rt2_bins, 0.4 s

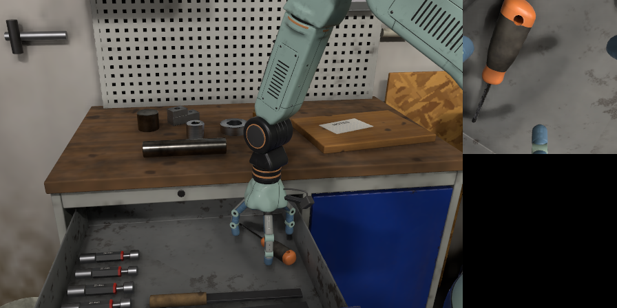R 441 -36 63, 0 0 -100, 33 94 0, 123, tips 0 -70 147, 61 35 147, -60 34 147. Camera 10 625 607, 57 -72 -40, -78 -62 0

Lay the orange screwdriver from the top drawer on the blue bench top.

0 127 126 125 128 128 128 33 128 128 128 128 128 128 128 128 128
